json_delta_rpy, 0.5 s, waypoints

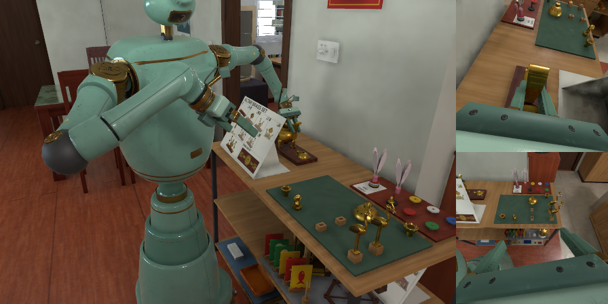R 409 -107 416, 38 62 -69, 92 -35 20, 110. L 212 661 136, 64 -34 -69, -49 -87 -2, 23. Base. Camera 882 -779 720, -55 73 -41, 80 60 -1

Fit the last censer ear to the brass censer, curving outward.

{"right": {"position": {"x": 0.3, "y": 0.6, "z": -0.1}, "rotation": {"roll": 0.0, "pitch": 0.2, "yaw": 0.0}}, "left": {"position": {"x": 0.2, "y": 0.2, "z": 0.6}, "rotation": {"roll": 0.0, "pitch": 0.1, "yaw": -0.1}, "grip": 0.43}, "base": {"forward": 0.1, "left": 0.0, "turn_left": 0.0}}
